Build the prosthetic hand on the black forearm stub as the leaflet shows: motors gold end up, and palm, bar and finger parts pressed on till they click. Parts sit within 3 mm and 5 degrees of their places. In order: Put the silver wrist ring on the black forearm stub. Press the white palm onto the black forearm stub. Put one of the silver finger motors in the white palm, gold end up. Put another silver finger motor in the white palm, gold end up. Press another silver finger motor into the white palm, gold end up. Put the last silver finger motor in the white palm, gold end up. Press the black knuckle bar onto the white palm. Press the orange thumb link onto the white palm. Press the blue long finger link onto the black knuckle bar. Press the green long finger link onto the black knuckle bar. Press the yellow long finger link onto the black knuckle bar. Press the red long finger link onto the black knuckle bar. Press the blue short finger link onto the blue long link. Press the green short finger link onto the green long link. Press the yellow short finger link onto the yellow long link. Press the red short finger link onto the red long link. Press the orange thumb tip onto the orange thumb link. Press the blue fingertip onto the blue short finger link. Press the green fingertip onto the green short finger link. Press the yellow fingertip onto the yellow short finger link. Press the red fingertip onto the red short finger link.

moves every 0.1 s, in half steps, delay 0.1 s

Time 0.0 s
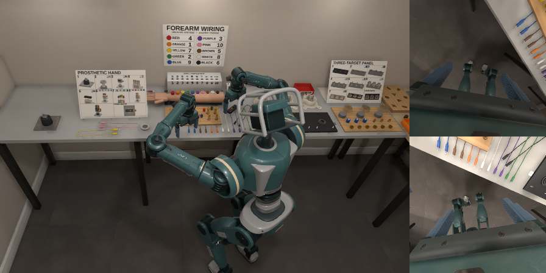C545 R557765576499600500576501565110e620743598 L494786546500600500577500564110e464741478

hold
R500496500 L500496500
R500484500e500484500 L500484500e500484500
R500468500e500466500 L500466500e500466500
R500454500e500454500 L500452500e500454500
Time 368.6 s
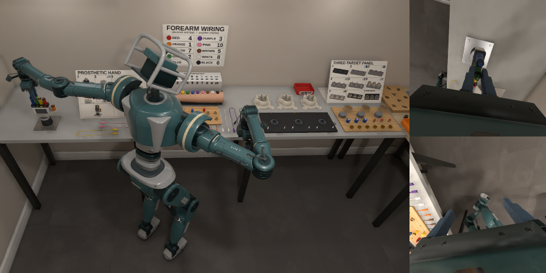C545 R568780522500600500515500401110e574732448 L275783599501600500492500600016e339731559

hold
hold
hold
hold
hold
L500498500
hold
hold
hold
L500496500
hold
L500500500
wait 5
L500500500500500500515
L500500500500500500512
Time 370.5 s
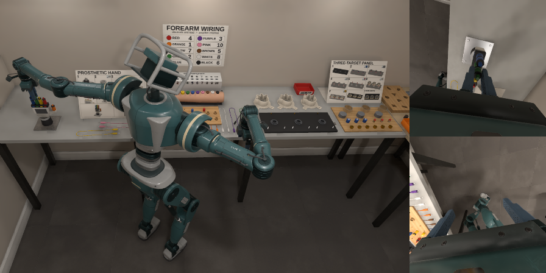C545 R568780522500600500515500401110e574732448 L275783599501600500492500600016e339731559

hold
hold
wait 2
L500494500
L501486501
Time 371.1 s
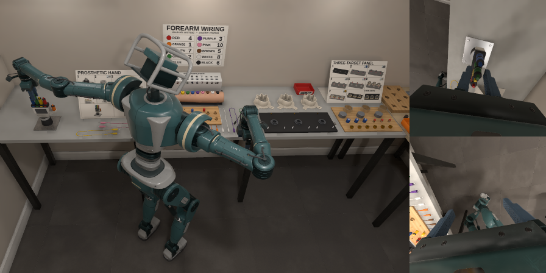C545 R568780522500600500515500401110e574732448 L275783599501600500492500600028e339731560

L501478501
L501474499
L501476499
L501480499
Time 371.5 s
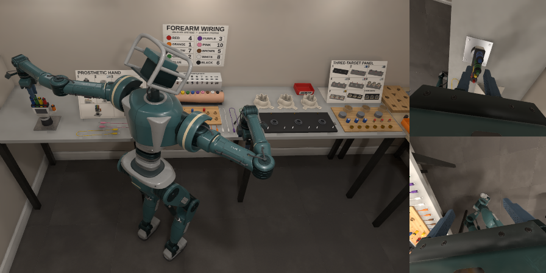C545 R568780522500600500515500401110e574732448 L275778599501600500492500600028e339729560

L503474500
L508466503
L530466507
L555472513
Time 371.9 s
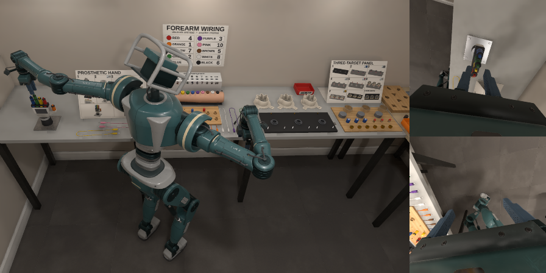C545 R568780522500600500515500401110e574732448 L277772600501600500492500600028e339726559

L578482519
L589492525
L593498526e505512456
L593502523
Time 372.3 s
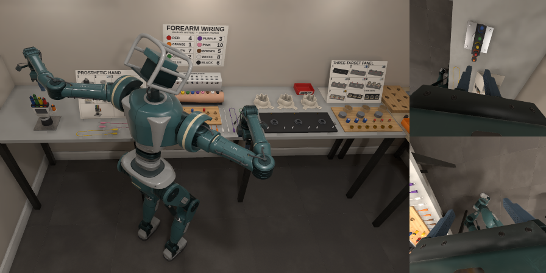C545 R568780522500600500515500401110e574732448 L294769604500600500492500600028e340724547

L592502525
L592500525
L593502526
L595506527e500510497
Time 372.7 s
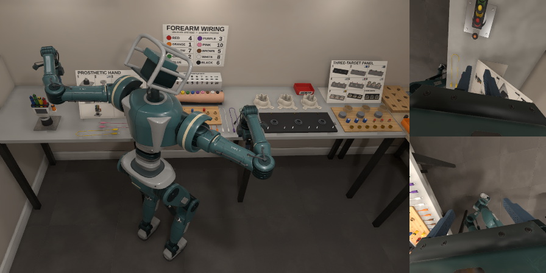C545 R568780522500600500515500401110e574732448 L313769609500600500492500600028e341726540

L593508529
L590508529
L592510527
L593510526e496506518
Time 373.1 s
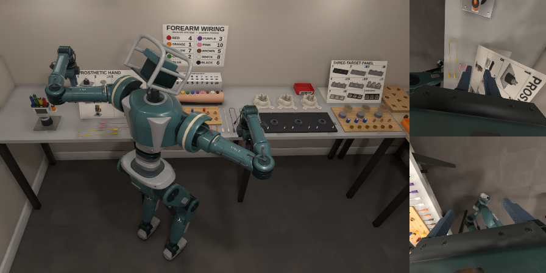C545 R568780522500600500515500401110e574732448 L333770614500600500492500600028e341727540

L590510526
L592510527
L593510529e493502541
L593510529
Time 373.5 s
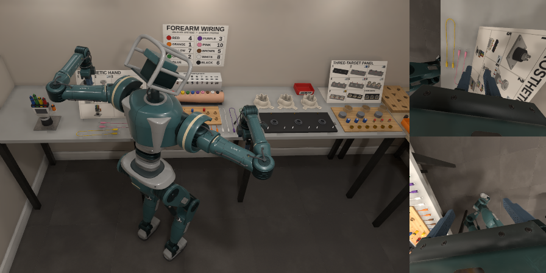C545 R568780522500600501515500401110e574733448 L353773620500600500492500600028e340727546

L593510526
L595510525
L595508522e500504565
L593510518
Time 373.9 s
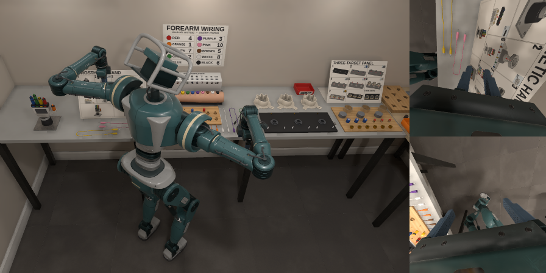C545 R568780522500600500515500401110e574732448 L373775625500600500492500600028e339727557

L593512512
L595512508500502500500
L596510506
L596510503
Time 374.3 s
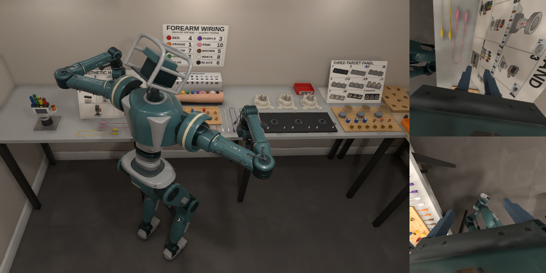C545 R568780522500600500515500401110e574732448 L393777628500600500492500600028e340727572

L595512499499502499500e526514584
L596512498
L596512498
L596512498501502499500
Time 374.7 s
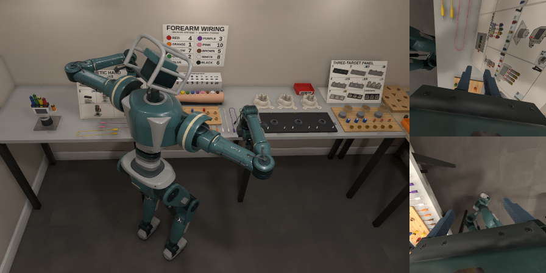C545 R568780522500600500515500401110e574732448 L414779628500600499493501600028e346729591

L595512499
L595514502
L593514503500502500500
L593512503e579514574
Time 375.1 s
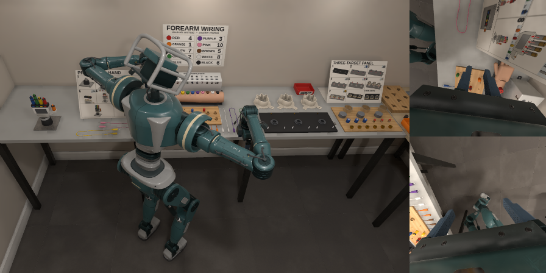C545 R568780522500600500515500401110e574732448 L434782627500600500494500600028e359733610

L592512502
L592514499
L593518498499502499500
L596520498
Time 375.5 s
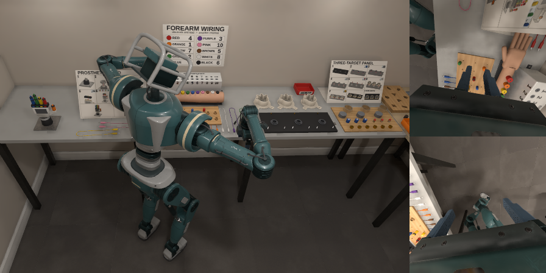C545 R568780522500600500515500401110e574731448 L454785627500600499495501600028e377737624

L593524501501502499500e592514536
L591528501
L589532499
L589540496
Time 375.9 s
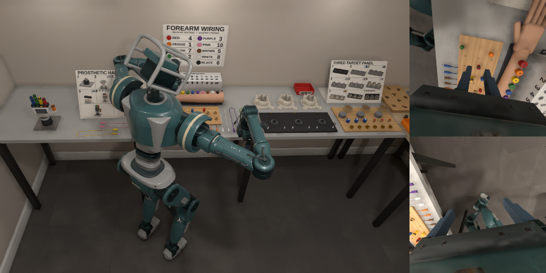C545 R568780522500600500515500401110e574732448 L474791627500600499496501600028e397740632

L586548499
L585552503
L582552503
L578554502
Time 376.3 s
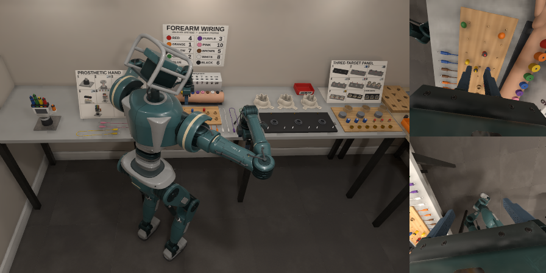C545 R568780522500600500515500401110e574732448 L493801627500600499496501600028e416746634

L559560503
L537564503
L516556504
L504542504
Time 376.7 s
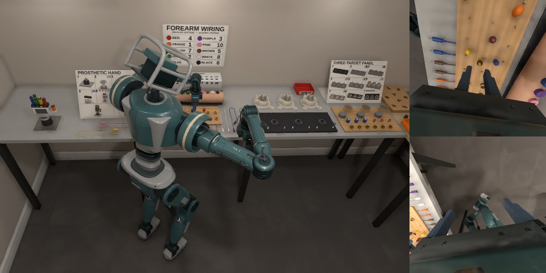C545 R568780522500600500515500401110e574732448 L504814627500600500496500600028e429752632

L500522503
hold
hold
L499500499
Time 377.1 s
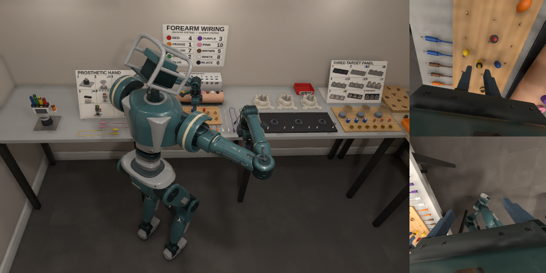C545 R568780522500600500515500401110e574732448 L504818628501600500496500600028e429754631

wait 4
L499502501
L497504503
L496506504
L496508504
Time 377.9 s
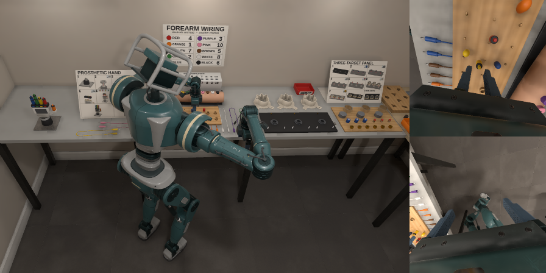C545 R568780522500600500515500401110e574732448 L504818628501600500496500600028e429754631

L496510504
L497510503
L499510501
L500512500
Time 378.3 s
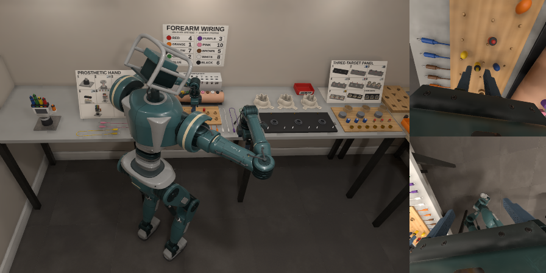C545 R568780522500600500515500401110e574732448 L503820629501600500496500600028e428755631

L500512500
L501512501
L501512501
L500510500
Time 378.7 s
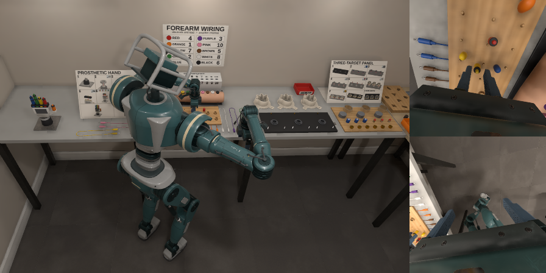C545 R568780522500600500515500401110e574732448 L503823629501600500496500600028e428756631

L500510500
L500510500
L500512500
L500512500
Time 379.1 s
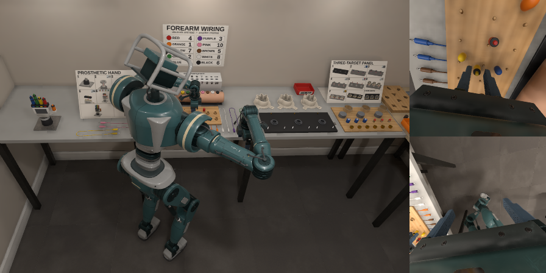C545 R568780522500600500515500401110e574732448 L503825629500600500496500600028e429757630

L500510500
L500508500
L500506500
hold
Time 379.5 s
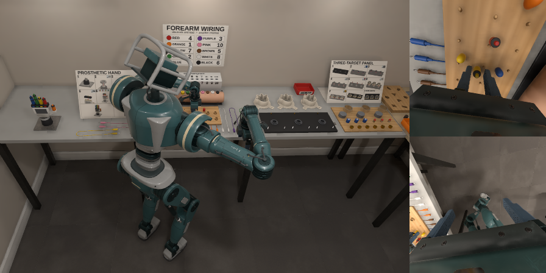C545 R568780522500600500515500401110e574732448 L503827629501600500496500600028e429758630

hold
hold
L500500500500500500472
hold
hold
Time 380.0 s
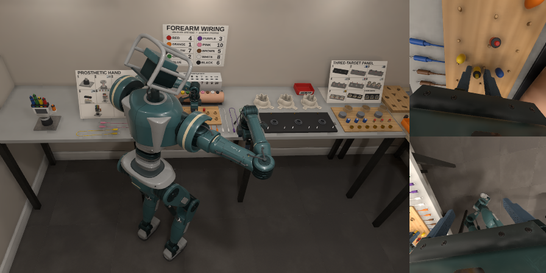C545 R568780522500600500515500401110e574732448 L503827629501600500496500600025e429758630

hold
hold
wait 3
L497496500
L497490500
